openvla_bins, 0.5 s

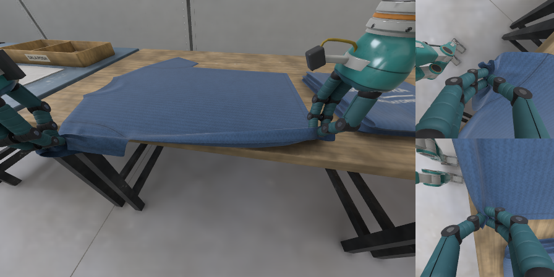R 221 -21 267, 0 70 71, 17 -70 69, 0, tips 0 -7 145, 12 7 146, -12 7 146. L -280 2 244, 0 70 71, -38 -66 65, 0, tips 0 12 145, 12 -2 146, -12 -2 147. Base. Head 22 45. Camera 225, 0 -71 -71

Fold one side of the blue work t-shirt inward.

128 128 128 128 128 128 0 128 128 128 128 128 128 128 128 128 128 128 128 128 128 128 1 128 128 128 128 128 128 128 128 128 128 128 128 128 128
